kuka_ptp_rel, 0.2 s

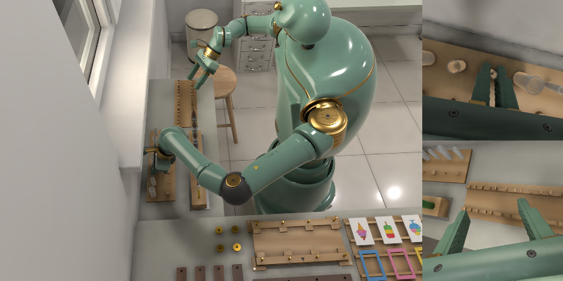R joints 43 54 -32 141 77 -95 -106, 481 -183 876, 57 34 -75, 34 -92 -17, 66. L joints 93 33 -94 89 -146 80 42, 648 162 774, 42 0 -91, 1 -100 0, 8. Torso joints 202. Base. Camera 483 788 1809, -4 -58 -81, -100 7 0

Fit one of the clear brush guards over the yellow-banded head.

R: PTP_REL {A1 0.02, A2 -0.01, A3 -0.02, A4 0.03, A5 0.00, A6 -0.05, A7 0.06}
L: PTP_REL {A1 2.43, A2 2.21, A3 -0.05, A4 5.56, A5 -0.16, A6 3.47, A7 0.95}
L: GRIP(0.0)
